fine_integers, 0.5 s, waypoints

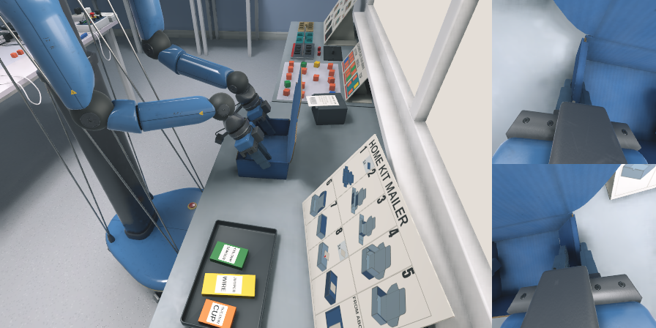R 489 -64 66, 54 2 -84, 5 -100 1, 26. L 478 157 22, 52 3 -85, 5 -100 0, 13. Base. Camera 585 -739 675, -17 72 -67, 98 19 -4
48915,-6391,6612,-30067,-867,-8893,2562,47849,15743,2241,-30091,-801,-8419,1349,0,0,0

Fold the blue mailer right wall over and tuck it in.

49522,-6386,6196,-30050,-826,-8643,2405,48456,15766,1817,-30166,-814,-8247,897,78,12,13
